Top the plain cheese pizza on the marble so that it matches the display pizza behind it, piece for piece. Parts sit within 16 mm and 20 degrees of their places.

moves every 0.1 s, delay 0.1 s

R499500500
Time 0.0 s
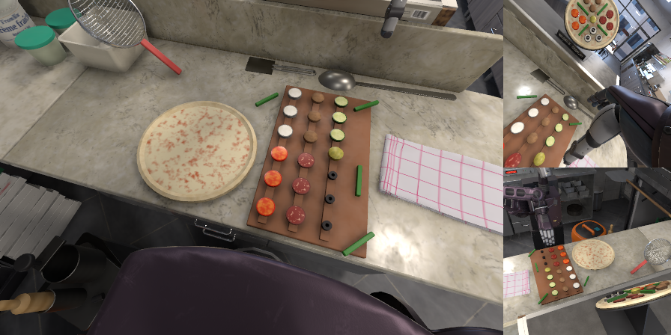C563 R544537328500600500526500597081t513490603i518589604m503589605r489590602l476588586e589494260 E516562

E491498
E469491
E436482
E401472
E372464
E354459
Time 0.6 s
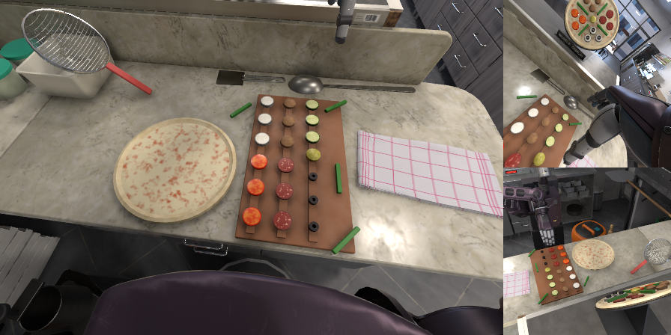C560 R525538334500600500507500600081t513490603i518589604m503589605r489590602l476588586e582495276 E504559

E350458
E359460
E379466
R499499498 E411475
E447485
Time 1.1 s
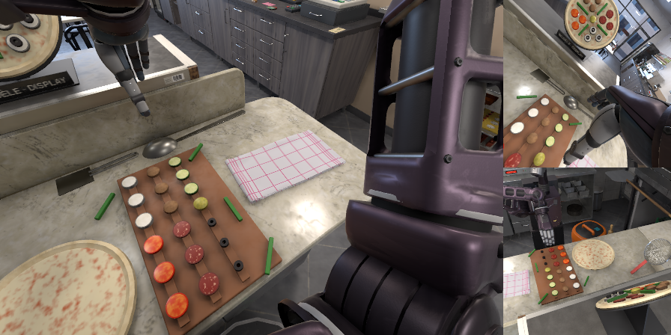C548 R453541321500600500438500579081t513490603i518589604m503589605r489590602l476588586e534499316 E462547

hold
hold
hold
hold
hold
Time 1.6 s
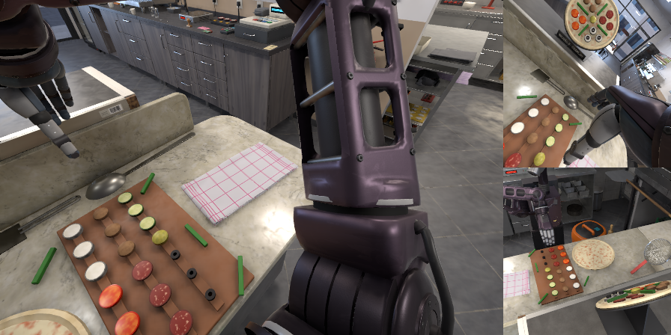C545 R437542309500600500425500566081t513490603i518589604m503589605r489590602l476588586e518500320 E452544

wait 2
Rr500497501
Ri501500500m501500500r500480499l501490505
Ri502500500r501451484l504464503
Rm502500500r502449462l506447484
Rr502465457l505456462
hold
Rr501499489
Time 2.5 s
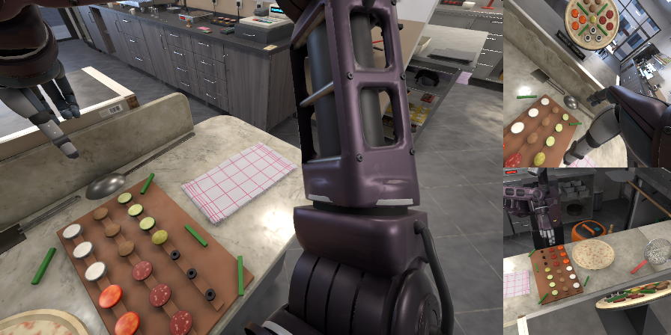C545 R437542309500600500425500566081t513490603i520589604m505589605r491535570l482535574e518500320 E452544

Rr500500497l500501492
Rr500500498l500501497
R500496499l500501497e500496500
R500489499r500500498e500489500
R500482499e500482500
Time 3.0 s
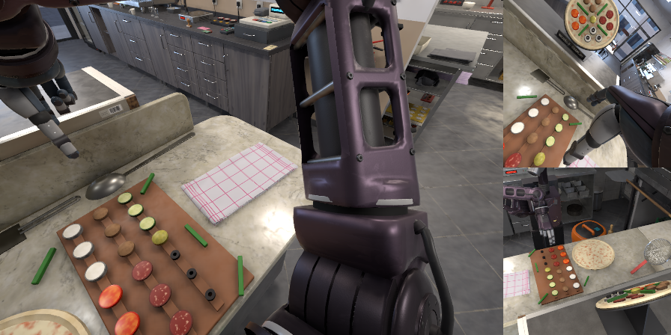C545 R437542309500600500425500566081t513489603i520589604m505589605r492533557l482533551e518500320 E452544

R499476498e500478500
R499471498r500501499e500476499
R500472498e500477499
R500475499e501478500
R500480499e500479501
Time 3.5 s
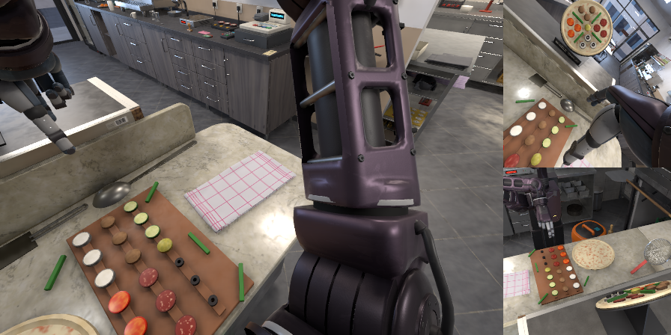C545 R437540309500600500425500566081t513489603i520589604m505589605r492534556l482533550e518499319 E452544

R500478499e500478500
R500479498e500478500
R499478498e500478500
R499478498e500478500
R499478499e500478500
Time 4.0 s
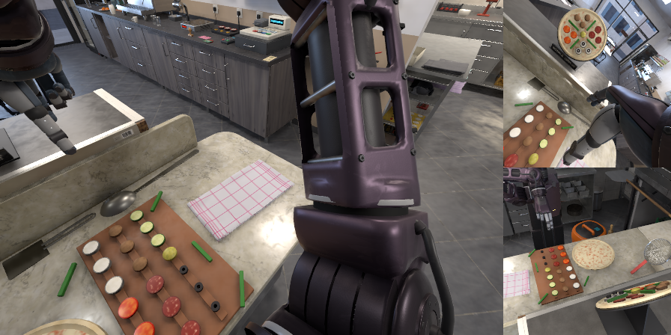C545 R437540309500600500425500566081t513489603i520589604m505589605r492534556l482533550e518499319 E452544

R500478499e501478501
R500477499e501477501
R500478498e500477501
R500483498e500478501
R499490498e500486501
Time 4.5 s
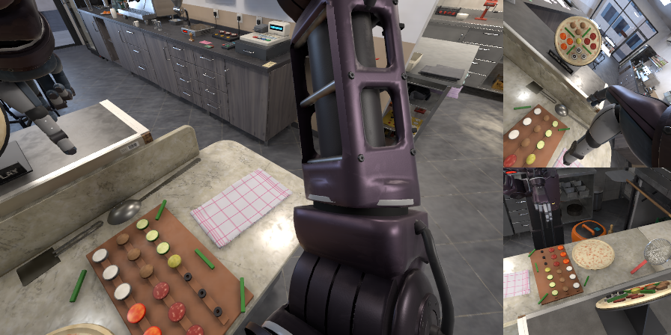C545 R437541310500600500425500566081t513489603i520589604m505589605r492534556l482533550e518500319 E452544

R499496499
hold
hold
hold
hold
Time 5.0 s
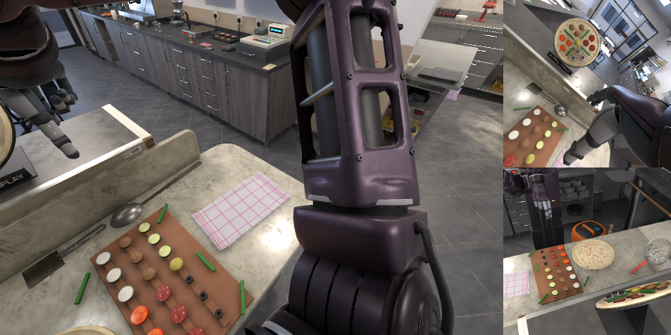C545 R437542310500600500425500566081t513489603i520589604m505589605r492534556l482533550e518500320 E452544

B500500502
B499500508
B498501518
B496502530
B495503541
R499499497 B493503551
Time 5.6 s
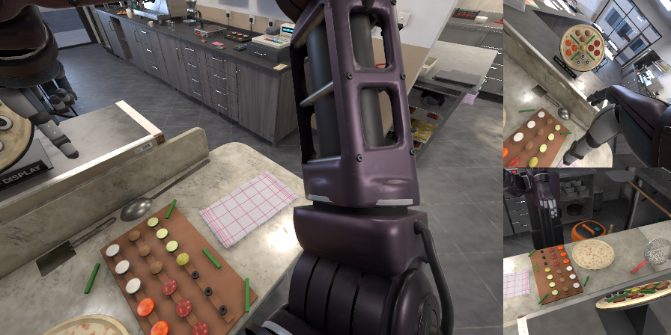C545 R437542309500600500425500566081t513489603i520589604m505589605r492534556l482533550e519500319 E452544

B492503560
B491503567
B491504574
B490504580
B489504583
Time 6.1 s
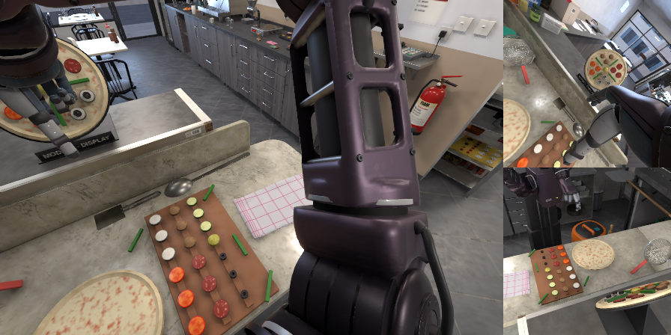C545 R437542309500600500425500566081t513489603i520589604m505589605r492534556l482533550e521500320 E452544

B489504585
B489504585
B489504583
B489504581
B490504576
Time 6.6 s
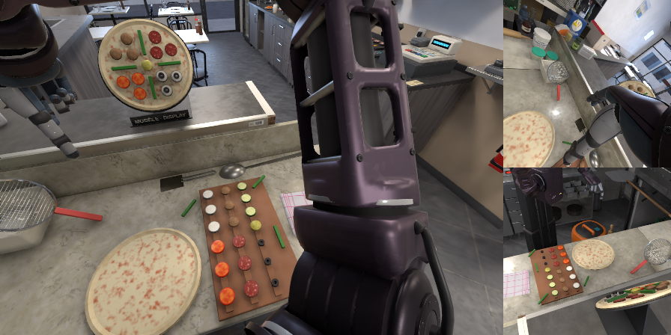C545 R437542310500600500425500566081t513489603i520589604m505589605r492534556l482533550e521500320 E452544

B491504569
B492503562
B493503553
B495502543
B496502532
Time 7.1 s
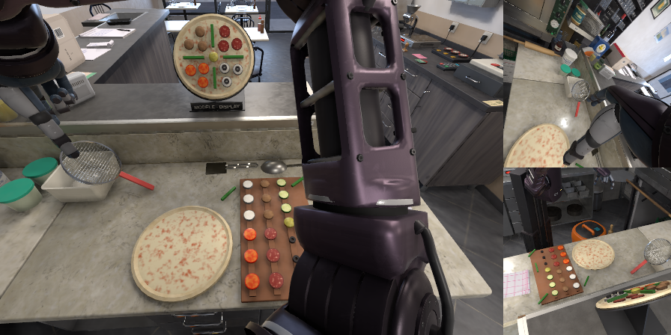C545 R438542310500600500425500566081t513489603i520589604m505589605r492534556l482533550e520500320 E452544

B497501521
hold
hold
hold
hold
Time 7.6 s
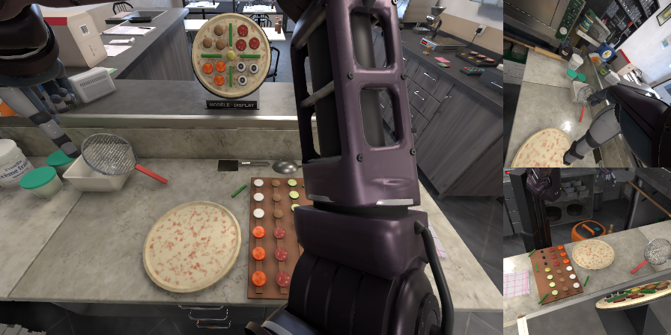C545 R437542310500600500425500566081t513489603i520589604m505589605r492534556l482533550e518500320 E452544

hold
hold
R506505502500499500500t500510501i500487501m500489500e509500501
R513512507501498500500t500512501i500485501m500488500e519502503
R523520513501497500500t500512501i500487500m500488500e527509509
R529526518500497500500t500509500i501500500m500493500e532518516
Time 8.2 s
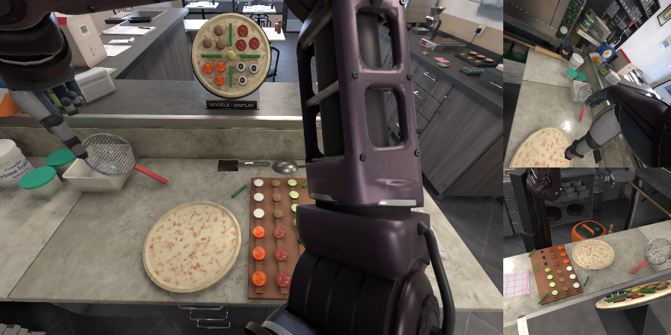C545 R440544311500600500424500565070t513497605i520578606m505581605r492534556l482533550e522500320 E452544

R534532521500497500500t500512500i500495500m500493499r500500499e538526519
R538536522500497500500t500505500i500496500m500496500r500499500e541537521
R539537521500497500500i500496500m500496500r500499500
R540536521500497499500t500509499i500497500m500495500r500500499
R539536520500497499500t500499500i500499500m500499500r500501500
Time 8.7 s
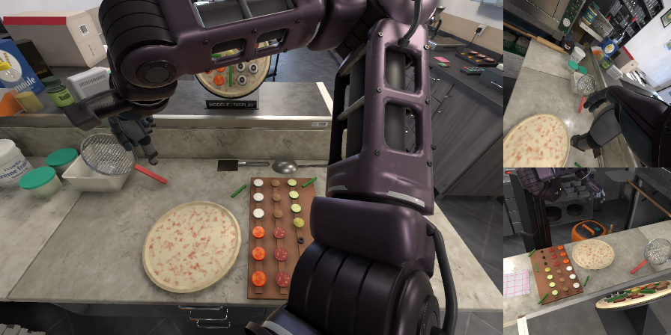C545 R457560322499600500421499561051t513508605i520571605m505572605r492533555l482533550e541515329 E452544

R541537520500497499500t500499500
R541537519500497500500
R541536518500497500500i500501500
R541537516
R541537515501498499500e542559474
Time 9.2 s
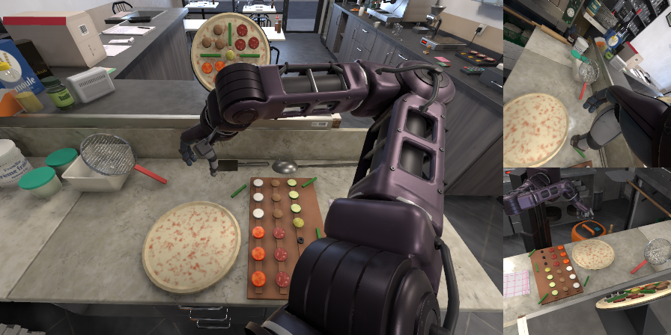C545 R478579332499600500417499556049t513509605i520570605m505571605r492534555l482533550e564543330 E452544

R542537514501497499500e540549465
R544537513501497499500
R545537511500497499500
R544535508
R544536505500498499500e524528452
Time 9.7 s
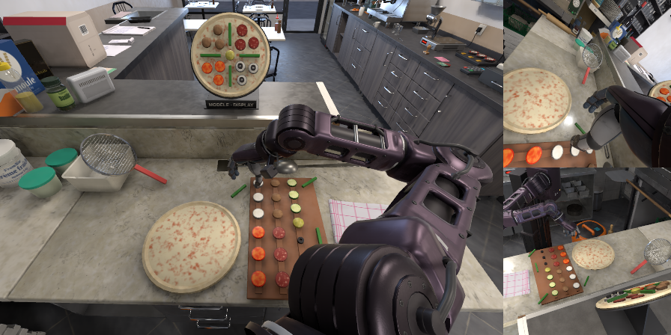C545 R500598340499600500415499552050t513509605i520571605m505571605r492534555l482533550e584567312 E452544

R545537503500497499500e520525451
R546537502500496500500e516519453
R545536502e513513457
R543538502501497499500e509510464
R539540501501497499500
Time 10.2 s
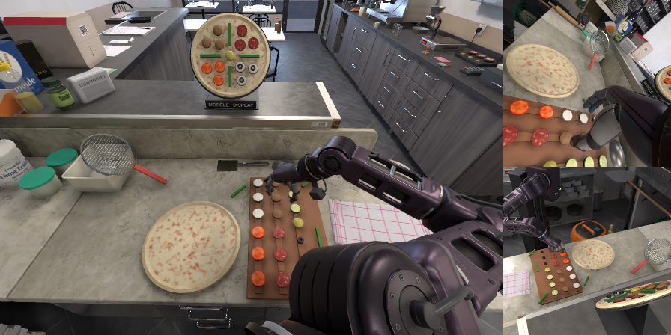C545 R523617342499600500412499548050t513509605i520571605m505571605r492534555l482533550e593579288 E452544

R531542501500497499500e505498484
R521540501500497499500e502497495
R511535501e499502500
R503527500e497508501
R499514500500499500500
